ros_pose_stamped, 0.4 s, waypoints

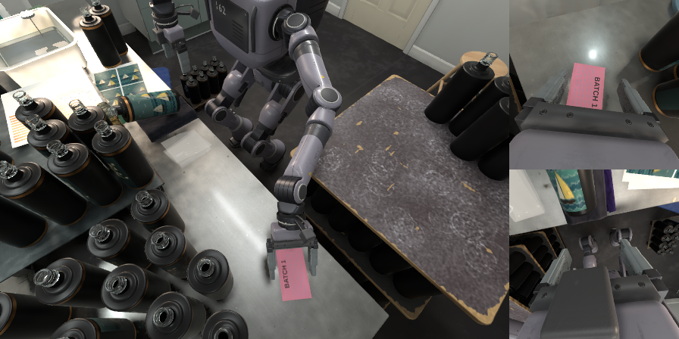R 401 47 189, 0 0 -100, 0 -100 0, 94. L 541 767 53, 44 62 -66, 81 -58 0, 92. Camera 692 775 705, -35 -39 -85, -76 65 2
right_pose: {position: {x: 0.4011, y: 0.0468, z: 0.1894}, orientation: {x: -1.000, y: 0.001, z: 0.000, w: 0.001}}
right_gripper: {position: 0.0940}
left_pose: {position: {x: 0.5408, y: 0.7672, z: 0.0528}, orientation: {x: -0.810, y: -0.415, z: -0.368, w: 0.191}}
left_gripper: {position: 0.0916}

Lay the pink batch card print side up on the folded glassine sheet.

right_pose: {position: {x: 0.4010, y: 0.0468, z: 0.1890}, orientation: {x: -1.000, y: 0.001, z: 0.000, w: 0.000}}
left_pose: {position: {x: 0.5317, y: 0.7702, z: 0.0162}, orientation: {x: -0.808, y: -0.428, z: -0.359, w: 0.187}}
